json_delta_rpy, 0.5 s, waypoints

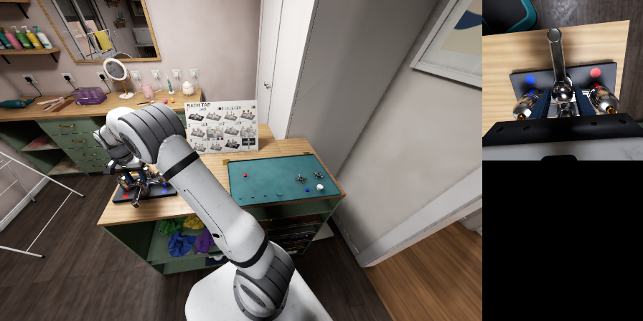R 627 252 110, -1 0 -100, 40 92 -1, 43. Base. Head -31 43. Camera -5 108 657, 63 -38 -68, -51 -86 0

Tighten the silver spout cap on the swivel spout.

{"arm": {"position": {"x": -0.3, "y": -0.8, "z": -0.3}, "grip": 0.25}, "base": {"forward": -0.1, "left": 0.0, "turn_left": 0.0}, "head": {"pan": 0.1, "tilt": 0.0}}
